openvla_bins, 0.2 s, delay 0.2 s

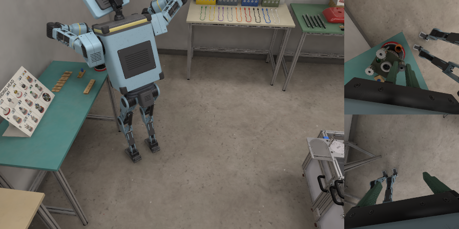R -212 -671 2304, 1 73 69, 84 -38 39, 110. L -575 -480 2180, 2 72 69, 68 50 -54, 21. Base. Camera 2107, -2 -72 -70

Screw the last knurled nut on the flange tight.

128 128 128 128 128 128 255 128 128 128 128 128 128 82 128 128 128
